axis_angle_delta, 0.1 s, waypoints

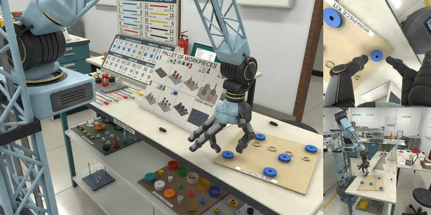R 455 -450 48, -1 2 -100, -67 75 2, 50, tips 0 -37 176, 30 125 157, 0 35 178, -30 125 157. Base. Camera -310 -841 566, 68 62 -41, 67 -74 -1

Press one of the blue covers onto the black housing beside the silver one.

position: 0.0 0.0 -0.8; gripper: 4.9; thumb: 0.0 0.0 0.0; index: 0.0 0.0 0.1; middle: 0.0 0.0 0.0; ring: 0.0 0.0 0.1
base: 0.0 0.0 0.0
